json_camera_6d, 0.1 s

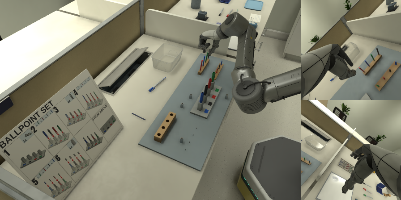R 475 -624 1311, 0 73 69, -89 -32 33, 104, tips 9 -10 133, 25 112 135, 7 113 135, -11 113 131. L 280 -239 1272, -5 70 71, 69 54 -48, 6, tips 16 -35 135, 17 -66 136, 7 -47 80, -10 -44 71. Base. Camera 865, 1 -73 -69
{"right": {"position": [0.475, -0.624, 1.311], "rotation": [-0.459, 0.609, -0.646, -0.888, -0.318, 0.332], "gripper": 0.104, "thumb": [0.009, -0.010, 0.133], "index": [0.025, 0.112, 0.135], "middle": [0.007, 0.113, 0.135], "ring": [-0.011, 0.113, 0.131]}, "left": {"position": [0.280, -0.239, 1.272], "rotation": [0.719, -0.471, 0.511, 0.693, 0.539, -0.479], "gripper": 0.006, "thumb": [0.016, -0.035, 0.135], "index": [0.017, -0.066, 0.136], "middle": [0.007, -0.047, 0.080], "ring": [-0.010, -0.044, 0.071]}, "base": [0.000, 0.000, 0.000]}

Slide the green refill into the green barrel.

{"right": {"position": [0.475, -0.623, 1.311], "rotation": [-0.459, 0.610, -0.646, -0.888, -0.318, 0.331], "gripper": 0.104, "thumb": [0.009, -0.010, 0.133], "index": [0.025, 0.112, 0.135], "middle": [0.007, 0.113, 0.135], "ring": [-0.011, 0.113, 0.131]}, "left": {"position": [0.291, -0.266, 1.323], "rotation": [0.728, -0.469, 0.500, 0.683, 0.550, -0.480], "gripper": 0.006, "thumb": [0.016, -0.035, 0.135], "index": [0.017, -0.066, 0.136], "middle": [0.007, -0.047, 0.080], "ring": [-0.010, -0.044, 0.070]}, "base": [0.000, 0.000, 0.000]}
